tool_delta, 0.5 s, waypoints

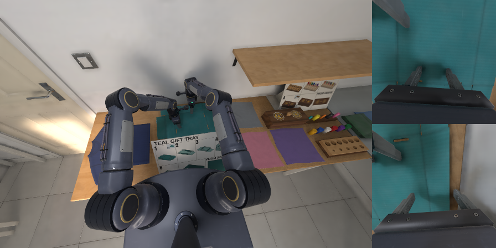R 33 770 634, 1 100 -5, -17 5 98, 100. L -50 792 504, 21 98 3, 14 0 -99, 62. Base. Head -8 58. Camera 809, 0 85 53, 100 0 0

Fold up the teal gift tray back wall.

R500498520500500500500 L498501506500500499499 E500500
